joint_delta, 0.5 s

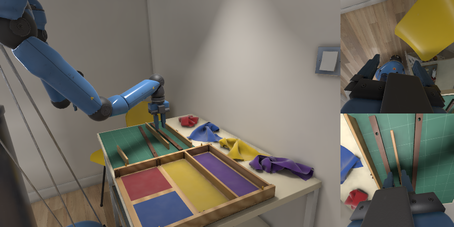R joints -24 31 75 0 -106 114, 567 -2 877, 0 -1 -100, -100 0 0, 24. L joints 69 17 94 0 -111 -1, 245 639 870, 0 1 -100, 92 -39 -1, 94. Torso joints 681. Base. Camera 195 -1021 1286, 37 88 -31, 91 -41 -7

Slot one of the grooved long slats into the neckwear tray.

R410580349503574590500 B500500500
